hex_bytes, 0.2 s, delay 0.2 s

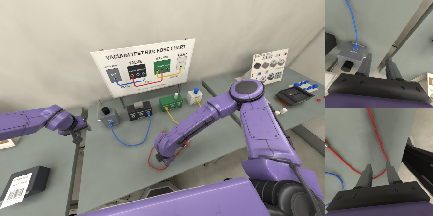R 12 636 164, -1 100 -1, 57 0 -82, 40. L -413 517 275, -15 95 27, -86 0 -51, 40. Base. Head -10 50. Camera 696, 0 77 64, 100 0 0

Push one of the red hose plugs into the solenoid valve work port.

8217657B381C7BFAA3944800800800800800800920800800800800800
